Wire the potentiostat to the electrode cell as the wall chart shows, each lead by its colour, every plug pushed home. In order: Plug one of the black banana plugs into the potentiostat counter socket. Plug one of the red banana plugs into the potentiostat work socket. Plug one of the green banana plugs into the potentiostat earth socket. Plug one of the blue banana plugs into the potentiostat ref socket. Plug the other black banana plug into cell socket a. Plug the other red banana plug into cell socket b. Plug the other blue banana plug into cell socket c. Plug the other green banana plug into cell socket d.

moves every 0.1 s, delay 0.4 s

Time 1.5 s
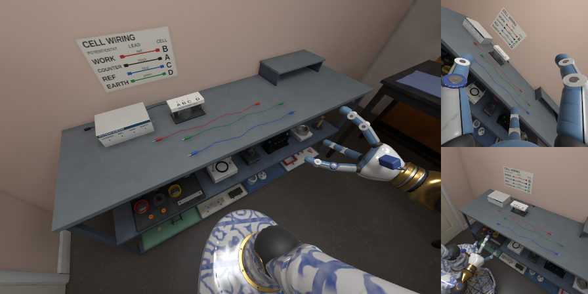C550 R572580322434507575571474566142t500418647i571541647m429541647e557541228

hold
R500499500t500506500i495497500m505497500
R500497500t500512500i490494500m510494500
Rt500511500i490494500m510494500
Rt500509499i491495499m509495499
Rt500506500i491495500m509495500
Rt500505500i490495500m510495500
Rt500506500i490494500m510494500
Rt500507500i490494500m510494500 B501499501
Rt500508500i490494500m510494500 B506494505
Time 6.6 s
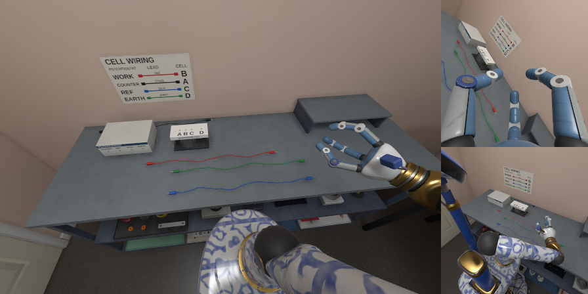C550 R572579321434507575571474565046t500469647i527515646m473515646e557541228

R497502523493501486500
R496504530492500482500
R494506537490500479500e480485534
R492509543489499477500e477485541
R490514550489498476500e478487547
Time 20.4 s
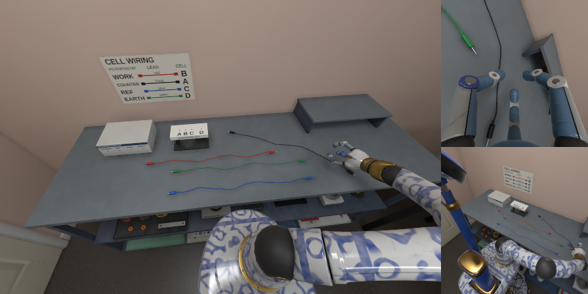C550 R636652369483553583578456544037t500473646i522513646m477513646e609578258

R447495527498481499500
R448496527499481500500
R448498527499481500500
R448499527499481500500
R447500527500481501500
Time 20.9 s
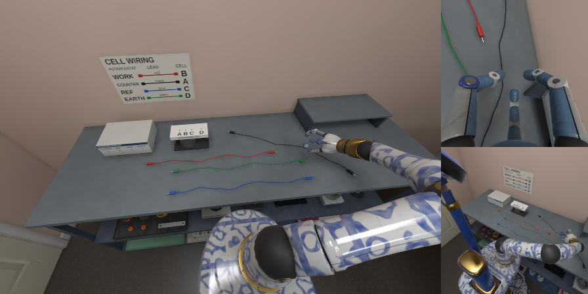C550 R607648384459559570558457569038t500473646i523513647m476514647e605572273

R447502527500482501500
R448504527500483501500
R448506527501485502500
R448509527502486502500
R448512526501488502500
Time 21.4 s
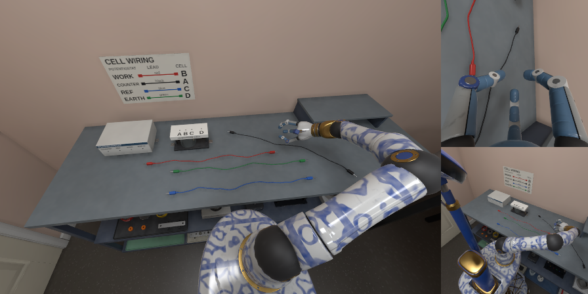C550 R578648398437559551530458586038t500473646i523513647m476514647e601575294

R450517525501490501500
R455524522501494501500
R463529518
R478526511501500500500
R491520504
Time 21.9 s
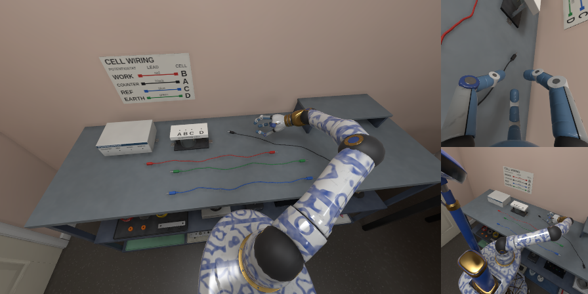C550 R551653413424557533508458591038t500473646i523513647m476514647e593585316

R498511501
hold
hold
hold
hold
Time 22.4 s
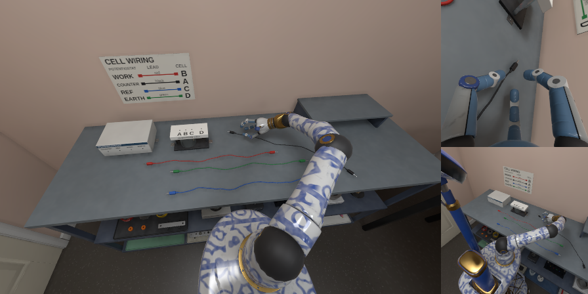C550 R537665419423556530504457590038t500473646i523513647m476514647e585597327

R498501501t500504500i496498500m505497500
R494503504500499500500
R488506507500498500500t500504500i496498500
R483509510500497500500t500503499i496497498m505497498
R480511512500497500500t500510496i487492494m513492493
R478512512500498500500t500501500i497498499m503498499
R478512510t500505498i493496497m507496497
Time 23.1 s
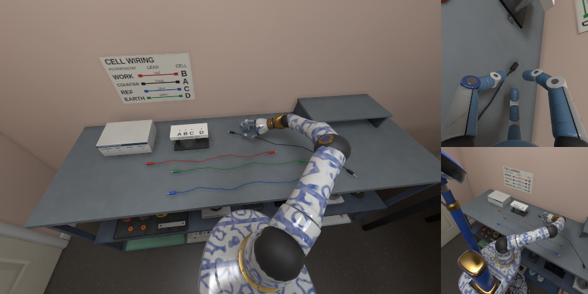C550 R536666420423556530504457590032t500476646i521512647m479512647e585598328

R481512508500500500500t500496502i506504503m493504503
R488510505t500497502m494504503
R495508502
R498504501
hold
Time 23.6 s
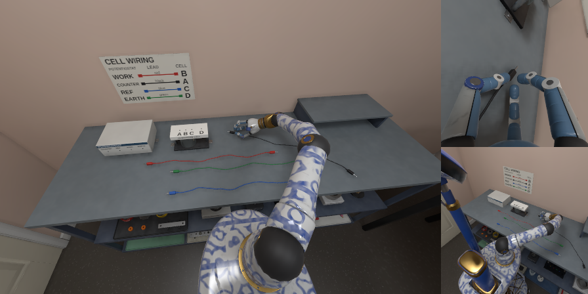C550 R527671426421556526500457590015t500482645i512507644m488507644e576605335

R500500500
hold
hold
Rt500499500
hold
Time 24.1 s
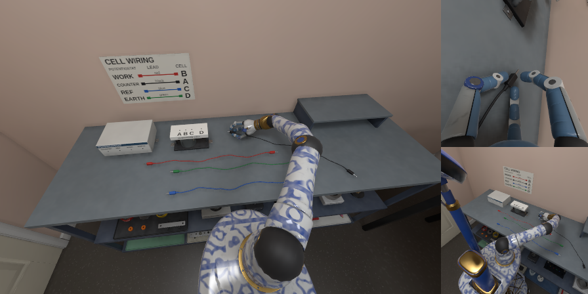C550 R522675428421556526500457590025t500479647i518510646m482510647e573608337

hold
R499502500t500505500i496498500m505497500
R498503501t500510500i492495500
R499503501t500505501m505497500
R499502500t500504500i496498500m505497500
R500502500t500502499i498499499m503497498
Rt500508496i491495494m511492493
R500502501t500513493i485491490m517487488
R500502501t500515492i484491489m519486487
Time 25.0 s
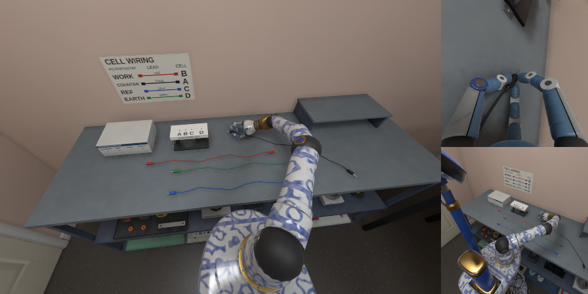C550 R522676428421556526500457590013t500487647i512507646m487509647e573609337

Ri489493492m518485487
R500500500m517485487
R500491498
R498481493i489494493
R493470479t500509495i496498498m511487492
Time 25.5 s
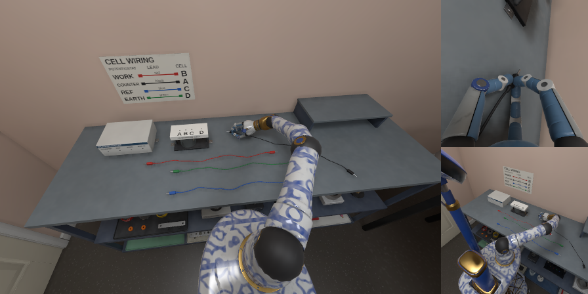C550 R522677428421556526500457590005t500489646i505503642m489510646e573609338

R487464466500501500500e525455475
R481468454499503500500t500510495m512486491
R475475448499506499500t500512493i494497496m514486489
R470482445498511498500t500514493i492496495m516484488
R466486445498514497500t500515492m517484487
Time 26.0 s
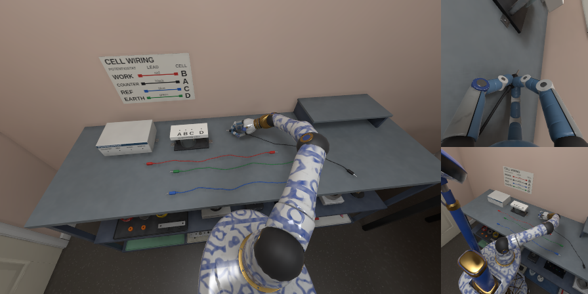C550 R520669424421556527500457590004t500489646i504502642m489509646e577601334

R463489448497516497500
R460491451497518498500t500512493i495498497m514485489
R457494456498519498500t500511494i497499498m512486490
R455495461499520498500t500510495i498500499m511486491
R452496467499521499500
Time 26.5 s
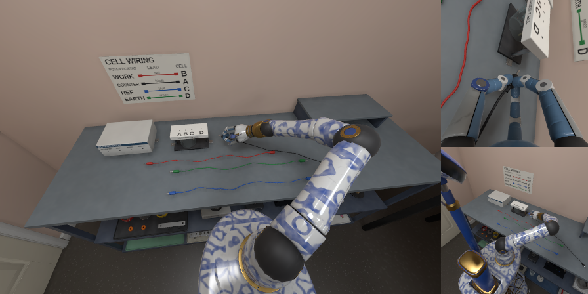C550 R508658401427558537512458590004t500488646i503502642m489509646e587577317

R450497470500522499500t500512494i495499498m513484490
R448497474501522499500t500513492i494497496m514483488e433507545
R445498476502522500500t500515492i492496495m516482487e418510544
R443498478503521500500e406512536
R442498479503520500500i493497496e401514523
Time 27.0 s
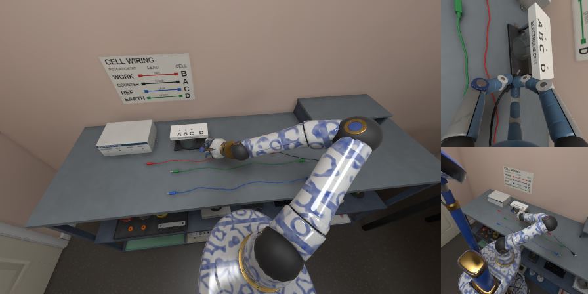C550 R485654378446562558542460582004t500488646i504502642m489508646e580572319

R439499479503520501500e400518511
R439499480504518501500e405521499
R440499481504515501500e414522490
R443499483504512501500e426521484
R457499487502507501500
